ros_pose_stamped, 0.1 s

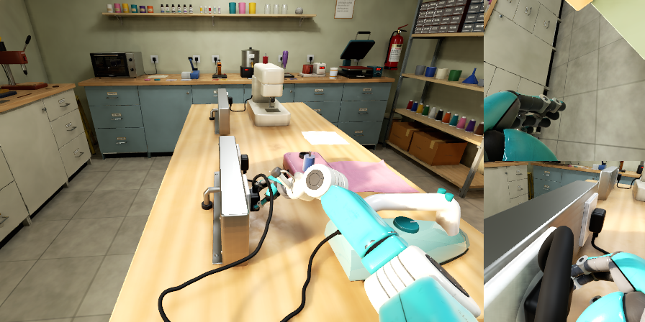R 384 -453 77, 57 48 -66, 68 -73 5, 34, tips 7 7 82, 15 51 83, 4 51 83, -7 28 37, -15 28 33. L 253 -13 -19, 0 0 -100, -100 0 0, 63, tips 10 8 81, 14 -69 82, 3 -70 83, -8 -70 80, -19 -69 68. Head -50 25. Camera 103 -74 388, 58 -69 -42, -77 -64 0
right_pose: {position: {x: 0.3837, y: -0.4527, z: 0.0773}, orientation: {x: -0.844, y: -0.344, z: -0.391, w: 0.127}}
right_gripper: {position: 0.0345}
right_thumb: {thumb_x: 0.0074, thumb_y: 0.0070, thumb_z: 0.0815}
right_index: {index_x: 0.0148, index_y: 0.0515, index_z: 0.0829}
right_middle: {middle_x: 0.0035, middle_y: 0.0512, middle_z: 0.0834}
right_ring: {ring_x: -0.0071, ring_y: 0.0283, ring_z: 0.0368}
right_little: {little_x: -0.0146, little_y: 0.0281, little_z: 0.0334}
left_pose: {position: {x: 0.2533, y: -0.0133, z: -0.0194}, orientation: {x: 0.707, y: -0.707, z: -0.002, w: 0.000}}
left_gripper: {position: 0.0634}
left_thumb: {thumb_x: 0.0099, thumb_y: 0.0076, thumb_z: 0.0813}
left_index: {index_x: 0.0139, index_y: -0.0694, index_z: 0.0821}
left_middle: {middle_x: 0.0027, middle_y: -0.0697, middle_z: 0.0827}
left_ring: {ring_x: -0.0083, ring_y: -0.0703, ring_z: 0.0802}
left_little: {little_x: -0.0186, little_y: -0.0686, little_z: 0.0676}
head: {pan: -0.874, tilt: 0.435}

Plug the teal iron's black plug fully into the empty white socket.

right_pose: {position: {x: 0.3834, y: -0.4526, z: 0.0773}, orientation: {x: -0.844, y: -0.345, z: -0.391, w: 0.127}}
right_gripper: {position: 0.0503}
right_thumb: {thumb_x: 0.0084, thumb_y: -0.0015, thumb_z: 0.0810}
right_index: {index_x: 0.0148, index_y: 0.0605, index_z: 0.0829}
right_middle: {middle_x: 0.0035, middle_y: 0.0602, middle_z: 0.0829}
right_ring: {ring_x: -0.0071, ring_y: 0.0278, ring_z: 0.0388}
right_little: {little_x: -0.0141, little_y: 0.0271, little_z: 0.0349}
left_pose: {position: {x: 0.2530, y: -0.0132, z: -0.0194}, orientation: {x: 0.707, y: -0.707, z: -0.002, w: 0.001}}
head: {pan: -0.874, tilt: 0.437}
